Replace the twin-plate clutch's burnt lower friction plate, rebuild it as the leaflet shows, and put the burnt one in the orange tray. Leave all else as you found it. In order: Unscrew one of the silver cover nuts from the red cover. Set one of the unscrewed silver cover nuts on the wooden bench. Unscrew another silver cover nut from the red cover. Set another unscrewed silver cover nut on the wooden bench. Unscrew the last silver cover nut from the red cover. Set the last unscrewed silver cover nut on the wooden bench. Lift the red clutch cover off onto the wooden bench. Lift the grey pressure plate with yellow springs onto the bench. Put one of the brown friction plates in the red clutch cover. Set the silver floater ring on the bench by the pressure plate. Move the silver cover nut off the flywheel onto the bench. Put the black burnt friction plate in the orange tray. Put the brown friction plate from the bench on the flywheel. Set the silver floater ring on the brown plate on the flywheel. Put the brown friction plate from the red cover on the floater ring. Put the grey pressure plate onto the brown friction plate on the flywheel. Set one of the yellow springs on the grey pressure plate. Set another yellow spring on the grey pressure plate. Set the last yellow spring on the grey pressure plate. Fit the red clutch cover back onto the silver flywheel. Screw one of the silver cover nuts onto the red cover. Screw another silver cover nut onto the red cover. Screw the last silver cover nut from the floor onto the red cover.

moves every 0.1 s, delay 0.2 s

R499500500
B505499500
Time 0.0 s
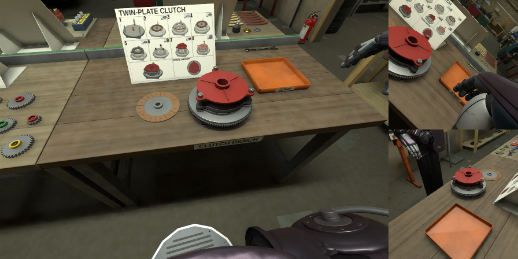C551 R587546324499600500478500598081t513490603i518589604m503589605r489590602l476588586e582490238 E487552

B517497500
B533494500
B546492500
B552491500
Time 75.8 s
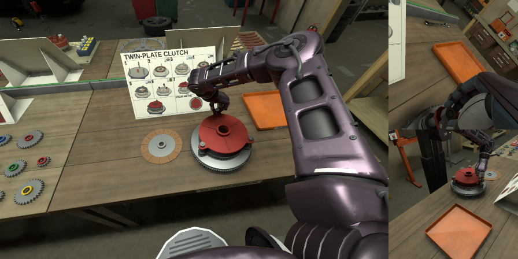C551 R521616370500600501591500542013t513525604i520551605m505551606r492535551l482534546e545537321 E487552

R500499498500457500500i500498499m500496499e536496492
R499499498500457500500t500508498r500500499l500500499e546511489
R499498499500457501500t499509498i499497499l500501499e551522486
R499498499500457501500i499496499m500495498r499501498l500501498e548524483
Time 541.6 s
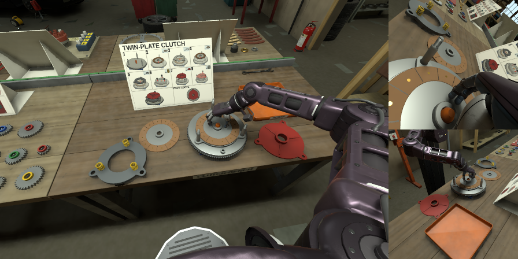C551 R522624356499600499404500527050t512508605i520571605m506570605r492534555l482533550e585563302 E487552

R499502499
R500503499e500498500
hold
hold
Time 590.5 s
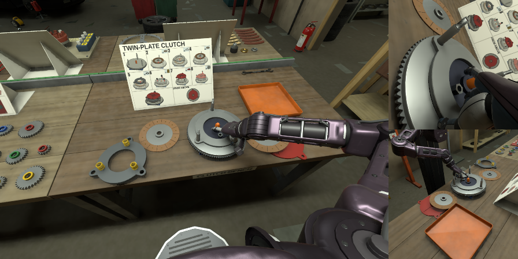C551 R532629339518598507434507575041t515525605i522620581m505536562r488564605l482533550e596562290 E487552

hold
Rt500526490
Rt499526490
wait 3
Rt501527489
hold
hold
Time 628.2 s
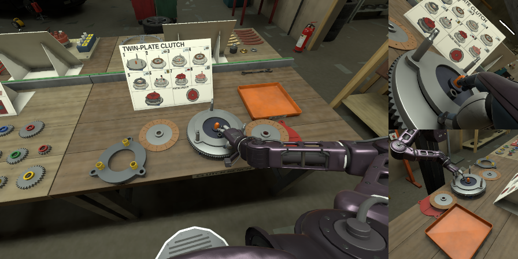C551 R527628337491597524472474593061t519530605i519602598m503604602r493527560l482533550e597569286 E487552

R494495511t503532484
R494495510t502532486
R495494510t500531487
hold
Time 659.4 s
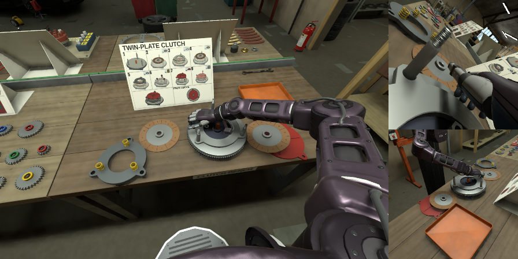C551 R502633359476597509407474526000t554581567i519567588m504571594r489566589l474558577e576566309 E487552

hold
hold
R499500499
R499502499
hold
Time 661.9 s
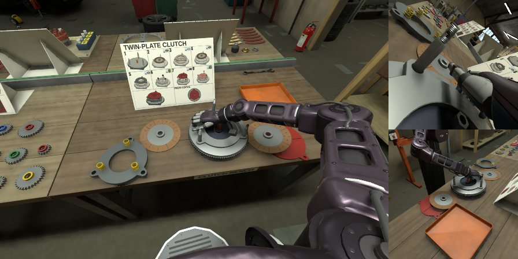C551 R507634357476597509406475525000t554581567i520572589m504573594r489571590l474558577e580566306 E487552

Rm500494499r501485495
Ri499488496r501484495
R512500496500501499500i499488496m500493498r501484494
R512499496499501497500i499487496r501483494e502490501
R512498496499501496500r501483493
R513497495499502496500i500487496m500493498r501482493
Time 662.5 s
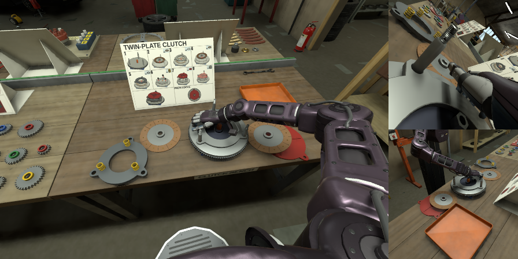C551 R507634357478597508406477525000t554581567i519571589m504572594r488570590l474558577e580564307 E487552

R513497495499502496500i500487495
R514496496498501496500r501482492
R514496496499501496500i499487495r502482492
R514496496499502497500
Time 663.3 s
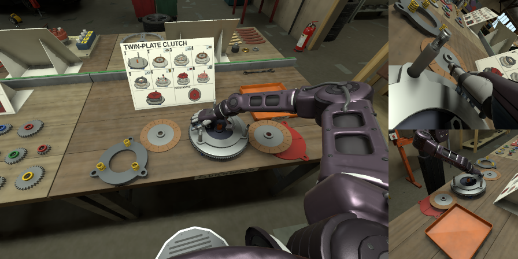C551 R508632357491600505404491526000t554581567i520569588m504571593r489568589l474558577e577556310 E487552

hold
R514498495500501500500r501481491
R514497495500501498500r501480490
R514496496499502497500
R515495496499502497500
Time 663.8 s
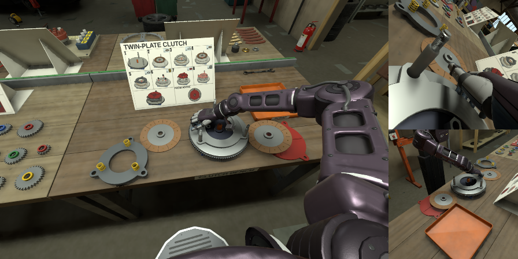C551 R508632356492600504404491525000t554581567i519569588m504571593r489568589l474558577e576555310 E487552

R515494496499502497500
R515494496499501497500i499486494
R515494496499502497500m500494498
R514494496500502497500i499486493r502480490
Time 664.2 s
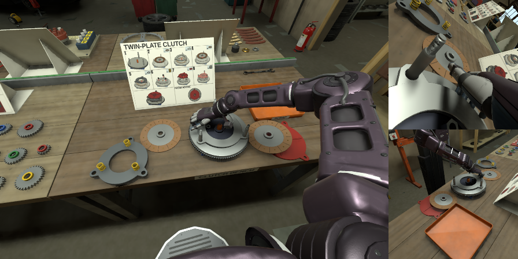C551 R508631356499600503403498525000t554581567i519568588m504570593r488567589l474558577e574551312 E487552

R514495496500502498500
hold
Rm500495498
hold
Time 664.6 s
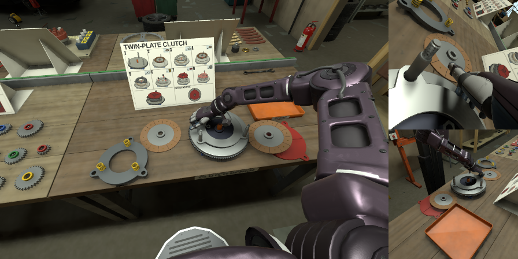C551 R508630356505600501403504525000t554581567i519568588m504570593r489567589l474558577e571548313 E487552

hold
Ri500491497m500497499r501503501
hold
Rr501503501
Rr502501501
R510499497r502499501
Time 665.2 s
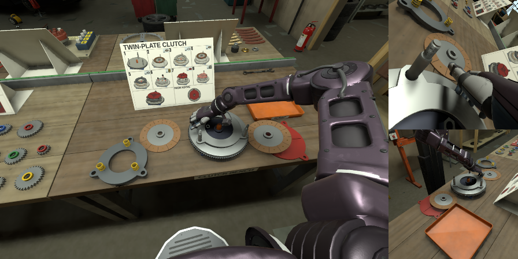C551 R508629357505600501404504526000t554581567i520572589m504575594r489573591l474558577e571548314 E487552

Ri499491498m500495499
Rr500498501
Rr498498501
Rr498498501
Rr498498501
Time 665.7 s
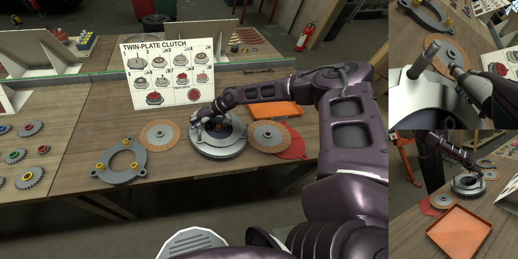C551 R508629357504600501404504526000t554581567i521574589m504578595r490576592l474558577e571547314 E487552

Ri499494499m500496499
Rr500498501
Rm500495499r501499501
Rr502500504
Rr503498504
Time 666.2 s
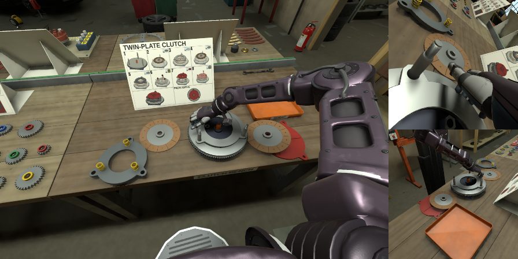C551 R508629357504600501404504526000t554581567i520576589m504579595r489578594l474558577e571548314 E487552

Rr503498504
Rr502501503
Rr500503502
Rr498507500
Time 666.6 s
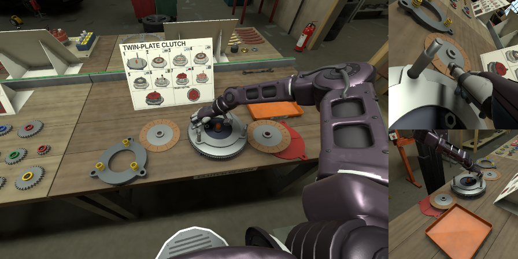C551 R509629357504600501404503527000t554581567i520569588m504581595r491581598l474558577e571548314 E487552

Rr495512498
Rr497506498
Rr500500499
Rr501496500
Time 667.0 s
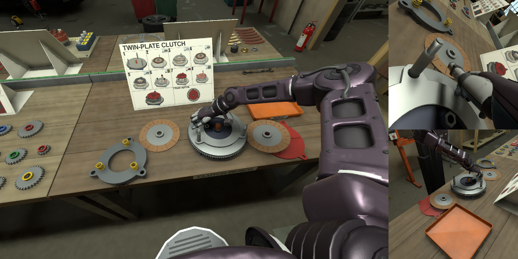C551 R509629357503600501404503527000t554581567i520569588m504582594r488591598l474558577e571548314 E487552

R500499499500500500500r501497500
R497497500500500502500
R492495501498500506500
R488494502495500509500
R487495503492500512500r500500502
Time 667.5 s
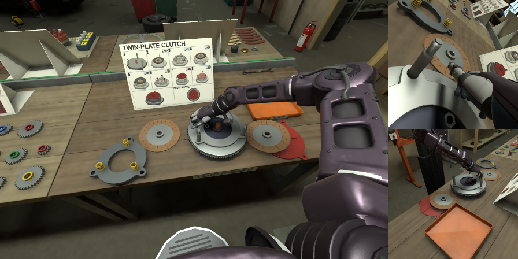C551 R508628357502600501404502526000t554581567i520569588m504579595r489588598l474558577e571548314 E487552

R488497503492499513500r500499503
R493499501495499510500r500498503
Rr500499502
hold
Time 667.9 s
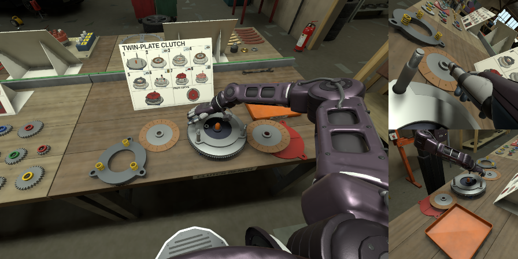C551 R503627359487599492404489526000t554581567i520568588m504573594r489588599l474558577e571557313 E487552

R499499499r500500501
hold
Ri500499500m500498500r500483493
Rr500479487
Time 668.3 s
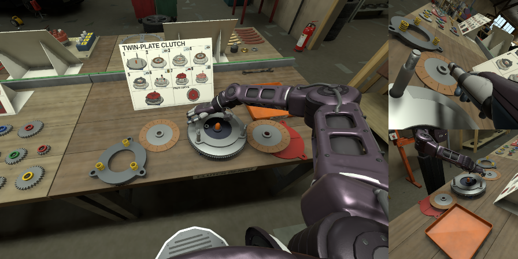C551 R502627359483598491404486526000t554581567i520568588m504573594r489587602l474558577e571559313 E487552

hold
hold
hold
hold
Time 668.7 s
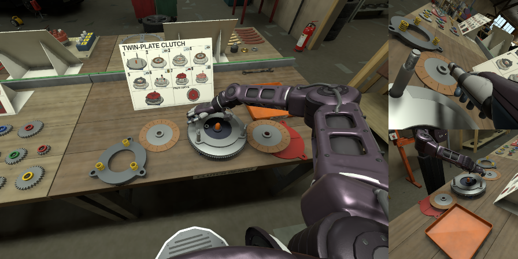C551 R502627359483598491404486526000t554581567i520568588m504571594r489566589l474558577e571559313 E487552

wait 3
Rt505488505i498493504l500494503
Rt505487507l501494503
Rt516477509i499493504l502495503
Rt523467506i501513503l500509503
Rt521467503i501516502l498513502
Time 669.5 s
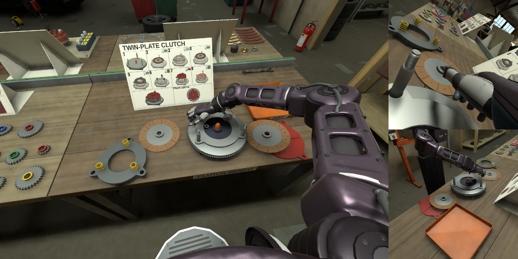C551 R502627359483598491404486526000t561567574i518561592m504571594r489566589l475552580e571559313 E487552

Rt515472499i501516501l497513502
Rt510475496i500510501l497514500
Rt507476495i500507502l498514499
Rt506478495i500506502l498514497
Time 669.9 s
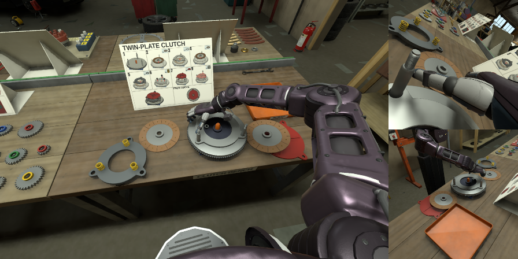C551 R502627359483598491405486526026t582537577i519578595m504571594r489566589l473566583e571559313 E487552

Rt505477495i500505501l498512497
Rt507473491i501506501l498509498
Rt507466489i501506501l499506499
Rt508463487i500506500l499505499
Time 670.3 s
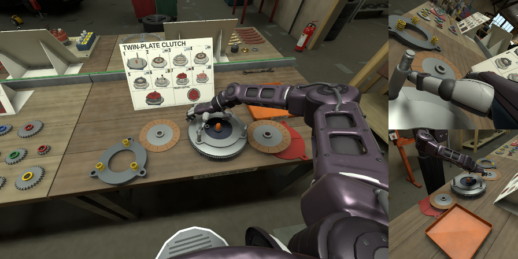C551 R502626359483598491405486528038t582529576i519587597m504571594r489566589l470585580e571559313 E487552

R503500496t507462485i500506500l499505499
R505500499500496502500t507462484i500506499l499505498
R505502499499493504500t506462483i500506499l499505498
R502502500498491506500t499486495i500506499l499505498
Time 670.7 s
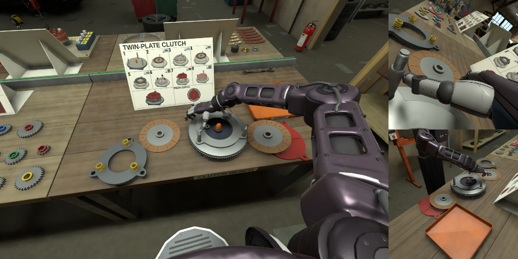C551 R503627359483598490405486527068t589503568i519595597m504571594r489566589l469591579e571559312 E487552

R498505500497490506500t496503509i500505499l499504498
R497506498496490506500t495511513i501505499l499504498e489520500
R498504496497493504500t496511511i501505498l500504497e492517499
R500502496499496502500t497508506i501506497l500504498e496509499
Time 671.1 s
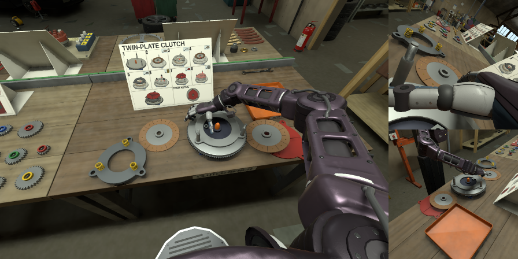C551 R502628360476596483404479516081t586493569i520603596m504571594r489566589l467597576e567567313 E487552

Ri500506497l500503497
R499499499500500500500i500505497l500503497
hold
R499500499
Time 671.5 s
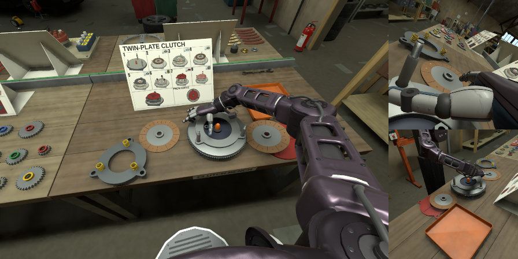C551 R502630359475595481403477512077t583501575i521610592m504571594r489566589l467601573e566569313 E487552

R500503498499500499500
R500506498498500498500
R500507498
R500507498
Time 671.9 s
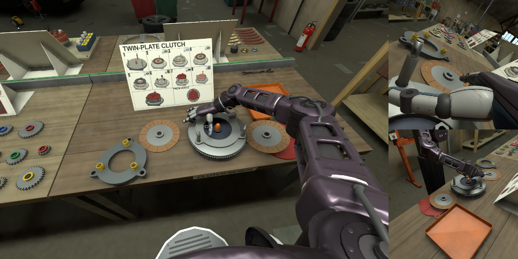C551 R502630359476595480403478513077t583501575i520610593m504571594r489566589l467603571e565570313 E487552

R502505498
R503502498e502507497
R502500498e502506498
hold
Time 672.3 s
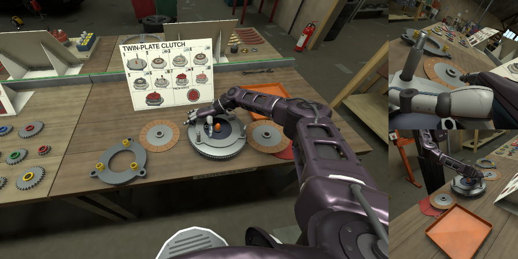C551 R503633359477595479403479513077t583501575i520610592m504571594r489566589l467603571e565572313 E487552

hold
hold
R502500498
R505501498
R506501497
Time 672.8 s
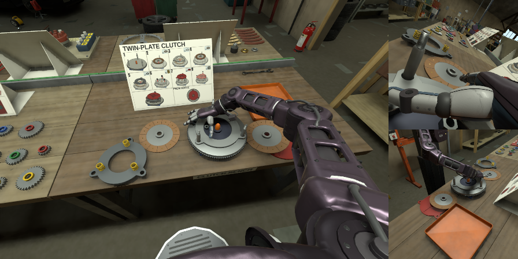C551 R503633359477595479403479513077t583501575i520610592m504571594r489566589l467603571e565572313 E487552

R506501497
R507501497
R507502496
R508502496
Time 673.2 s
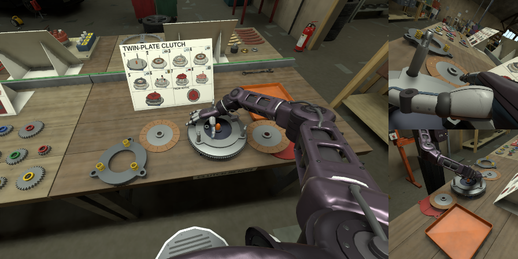C551 R506634358476595480403479513078t583501575i520610592m504574594r489569589l467603571e567573312 E487552

R509502496m501496499
Rr500494499
hold
hold
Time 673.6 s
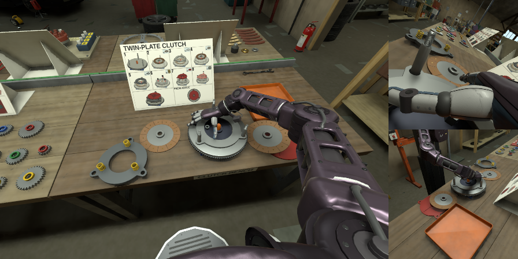C551 R508634357477595480403479513080t583501575i520610592m503578594r488573590l467603571e569573311 E487552

R508503496
R510503496
R512503496501500499500
R513503495
R512503495501501500500
hold
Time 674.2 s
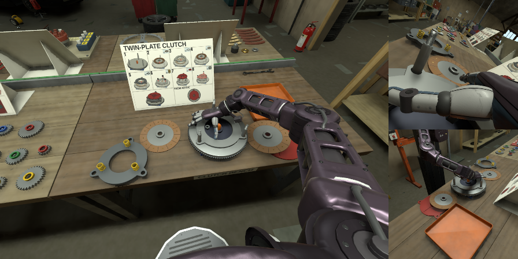C551 R509634357477595480403479512081t583501575i520610592m503581594r487576590l467603571e570573310 E487552

hold
R511500496500501498500
R511498496499501496500
R511495496499500495500
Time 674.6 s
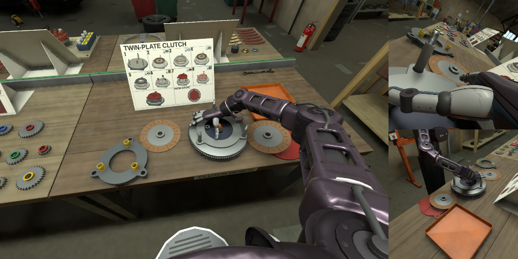C551 R510634357477595481403479512081t583501575i520610592m503583594r487578590l467603571e571572310 E487552

R511493496499500495500
R511491496500501495500
R511490496500501495500
R511490496500501494500
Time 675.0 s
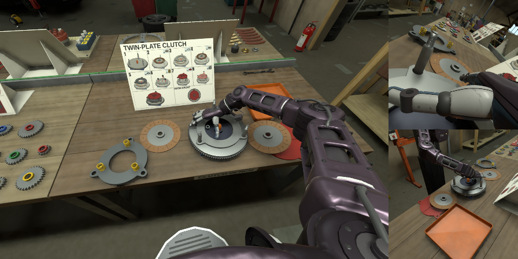C551 R510633356483596479402486512081t583501575i520610592m502584595r487579591l467603571e571570310 E487552

R510491496500501495500
hold
R510495496501501500500
hold
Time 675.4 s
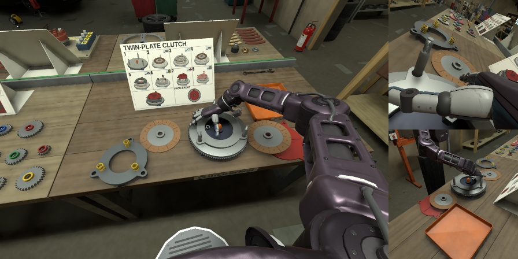C551 R511630356493597478401495512081t583501575i520610592m502585595r486580591l467603571e571566311 E487552

hold
hold
Ri498489508
Ri498483510
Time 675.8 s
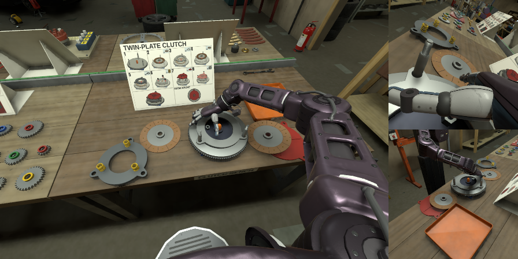C551 R511629356493597479401496512081t583501575i520610592m502585595r486580591l467603571e571565311 E487552

Ri498482509
Ri500481507
Ri500481505
Ri501480504
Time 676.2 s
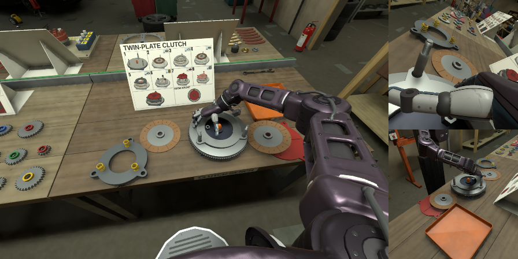C551 R511629356493597479401496512073t583501575i518589604m502585595r486580591l467603571e571565311 E487552

Ri502480504
Ri502480503
Ri501480503
Ri500480502
Ri499480502
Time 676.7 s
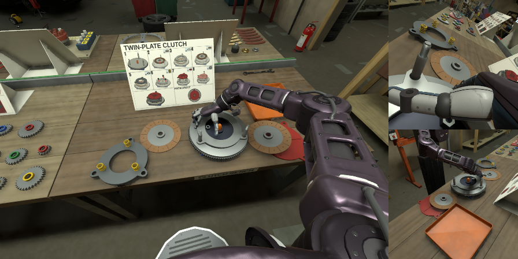C551 R510629356493597479401495513068t583501575i521583606m503582595r487577591l467603571e572565311 E487552

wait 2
Rm500511500
Rm501508502
hold
Rm500503503
Rm499503503
